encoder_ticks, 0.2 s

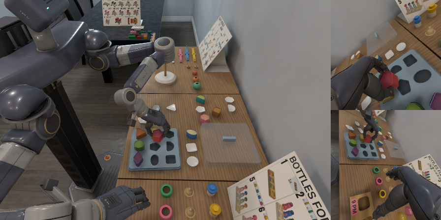R joints 85 80 -63 93 111 -93 -47, 400 -361 213, 0 0 -100, 50 86 0, 96, tips 15 -12 123, 21 106 124, 4 106 125, -13 107 122, -28 104 102. L joints 10 95 -102 115 57 -96 121, 395 16 94, 0 0 -100, -97 -25 0, 38, tips 15 -21 124, 24 -74 126, 6 -74 125, -10 -43 56, -22 -42 51. Torso joints 480. Camera 564 -514 759, -17 71 -68, 97 22 -2
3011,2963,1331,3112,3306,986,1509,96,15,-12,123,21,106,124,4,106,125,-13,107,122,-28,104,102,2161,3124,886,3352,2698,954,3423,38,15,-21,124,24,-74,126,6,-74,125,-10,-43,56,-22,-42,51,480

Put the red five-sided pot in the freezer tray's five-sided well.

3011,2962,1330,3113,3306,987,1510,96,15,-12,123,21,106,124,4,106,125,-13,107,122,-28,104,102,2115,3093,862,3333,2675,947,3456,24,17,-37,121,23,-64,124,6,-65,123,-10,-43,56,-21,-42,51,480
